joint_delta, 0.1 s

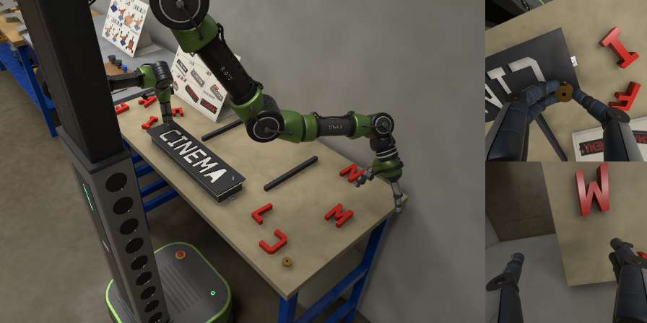R joints 30 24 62 -38 -70 -108, 531 -554 102, 0 0 -100, 7 100 0, 126, tips 0 -75 146, 12 74 147, -12 74 147. L joints -6 -36 120 -39 -74 -100, 257 268 94, 0 -1 -100, 40 91 0, 18, tips 0 17 144, 12 -18 146, -12 -19 146. Torso joints 826. Base. Camera -346 -947 961, 49 59 -64, 77 -64 0

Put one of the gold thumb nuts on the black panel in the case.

Rt500500500i500500500m500500500 L496501497496498504485t500480491i500517493m500518493 B500500500
